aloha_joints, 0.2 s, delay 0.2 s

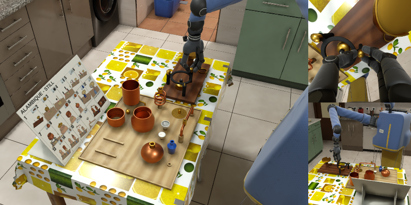R joints 118 40 -126 107 -67 15 -98, 749 -269 111, 0 0 -100, -31 -95 0, 9, tips 0 -16 177, 15 16 178, -15 15 178. Torso joints 580. Base. Camera -27 792 1046, 52 -53 -67, -71 -71 0
[2.053, 0.696, -2.206, 1.874, -1.168, 0.256, -1.709, 0.06, 0.000, -0.016, 0.177, 0.015, 0.016, 0.178, -0.015, 0.015, 0.178, 0.580, 0.000, 0.000, 0.000]

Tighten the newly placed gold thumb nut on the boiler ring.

[2.026, 0.711, -2.163, 1.871, -1.202, 0.236, -1.198, 0.00, 0.000, -0.003, 0.172, 0.015, 0.007, 0.175, -0.015, 0.008, 0.175, 0.581, 0.000, 0.000, 0.000]
